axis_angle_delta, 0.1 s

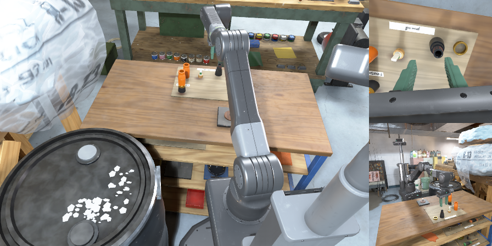R 805 -28 975, 0 0 -100, 0 -100 0, 46. Base. Camera -325 259 1725, 67 -7 -74, -10 -99 0

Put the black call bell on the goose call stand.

position: 0.0 -0.3 -0.6
base: 0.0 0.0 0.0
